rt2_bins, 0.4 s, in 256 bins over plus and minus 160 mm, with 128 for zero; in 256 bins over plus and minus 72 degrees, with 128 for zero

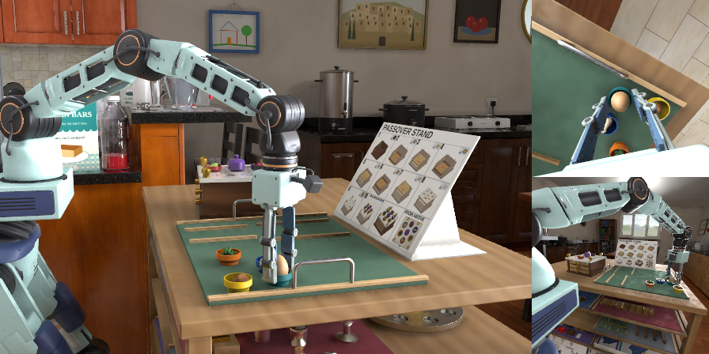R 523 -450 42, 0 0 -100, -71 -70 0, 50. Base. Camera 283 -1374 376, 22 96 -17, 97 -23 1

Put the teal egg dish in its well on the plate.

0 129 133 147 128 128 128 180 128 128 128
